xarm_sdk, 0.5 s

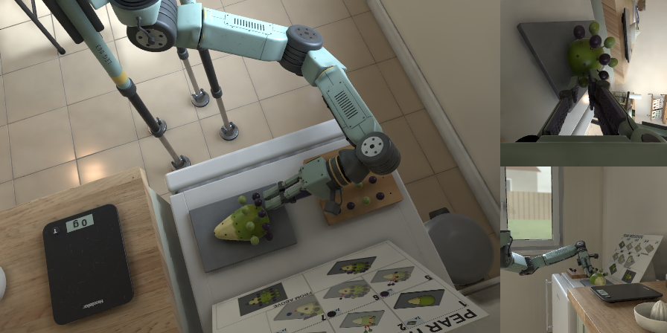R 710 -15 902, -28 -81 -51, -45 -35 82, 15. Base. Camera 861 -132 1699, -30 14 -94, 59 81 -6
arm.set_servo_cartesian([710.1, -14.7, 901.8, 121.7, -15.5, -28.6])
arm.set_gripper_position(109)
base.move(0.0, 0.0, 0.0)

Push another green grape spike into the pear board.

arm.set_servo_cartesian([710.6, -17.2, 899.6, 121.7, -15.4, -28.6])
arm.set_gripper_position(82)
base.move(0.0, -0.1, 0.0)
